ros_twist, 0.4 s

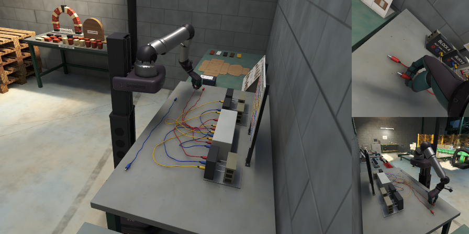R 340 504 39, 0 0 -100, 97 -25 0, 8, tips 14 33 124, 23 57 126, 7 54 125, -9 40 58, -21 40 53. Base. Camera 379 -1368 855, -9 86 -51, 99 13 5

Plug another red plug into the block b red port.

twist: {linear: {x: 0.041, y: -0.162, z: 0.074}, angular: {x: 0.00, y: 0.00, z: -0.79}}
gripper: {position: 0.000}
thumb: {thumb_x: 0.000, thumb_y: 0.000, thumb_z: 0.000}
index: {index_x: 0.000, index_y: 0.000, index_z: 0.000}
middle: {middle_x: 0.000, middle_y: 0.000, middle_z: 0.000}
ring: {ring_x: 0.000, ring_y: 0.003, ring_z: -0.003}
little: {little_x: -0.001, little_y: 0.003, little_z: -0.004}
cmd_vel: {linear: {x: 0.000, y: 0.000}, angular: {z: 0.000}}
